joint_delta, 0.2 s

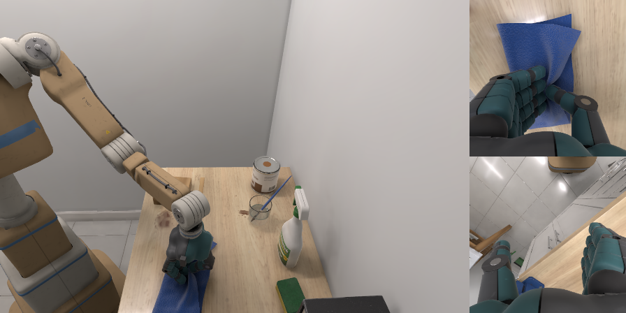R joints 55 15 62 18 -115 -81, 660 -242 1107, 0 0 -100, 0 100 0, 156, tips 0 -96 181, 43 93 184, 14 93 184, -14 93 184, -43 93 184. L joints 40 14 60 17 -100 -144, 612 272 940, -3 -3 -100, 86 51 -4, 0, tips 0 9 175, 43 -15 182, 14 -15 182, -14 -15 182, -43 -15 182. Torso joints 689. Camera 982 -21 1757, -48 61 -63, 75 65 6

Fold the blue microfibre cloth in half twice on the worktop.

L500500498500501500500t500492497i500505499m500505499r500505499l500505499
